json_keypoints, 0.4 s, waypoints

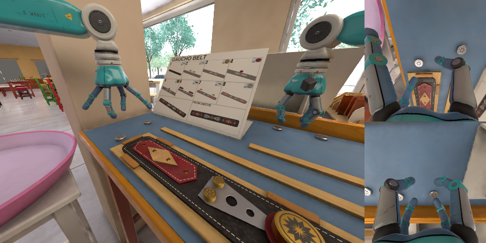R 571 -244 925, -1 0 -100, 96 26 -1, 54, tips 0 -35 123, 32 0 123, 0 32 123, -32 0 123. L 485 282 945, 0 0 -100, 97 25 0, 54, tips 0 34 123, 97 0 108, 0 -34 123, -96 0 108. Base. Camera 168 18 1059, 91 18 -38, 19 -98 0
{"right": {"points": [572.1, -244.3, 1044.6, 535.2, -254.1, 924.9, 607.0, -234.5, 924.3], "thumb": [0.0, -35.3, 123.3], "index": [31.6, 0.0, 123.0], "middle": [0.0, 32.5, 123.3], "ring": [-32.4, 0.0, 123.3]}, "left": {"points": [485.1, 281.7, 1065.0, 521.0, 291.1, 945.0, 449.1, 272.7, 945.0], "thumb": [0.0, 33.7, 123.3], "index": [96.6, 0.0, 108.2], "middle": [0.0, -33.9, 123.3], "ring": [-96.0, 0.0, 108.3]}, "base": [0.0, 0.0, 0.000]}

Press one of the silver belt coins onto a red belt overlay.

{"right": {"points": [622.6, -245.7, 1034.7, 593.0, -253.9, 914.7, 652.2, -237.2, 914.7], "thumb": [0.0, -31.9, 122.7], "index": [31.3, 0.0, 122.7], "middle": [0.0, 31.1, 122.6], "ring": [-31.1, 0.0, 122.6]}, "left": {"points": [485.1, 281.9, 1064.3, 521.4, 291.4, 944.3, 448.5, 272.7, 944.3], "thumb": [0.0, 34.3, 123.7], "index": [96.5, 0.0, 108.3], "middle": [0.0, -34.1, 123.3], "ring": [-96.1, 0.0, 108.2]}, "base": [-0.2, 0.0, -0.001]}
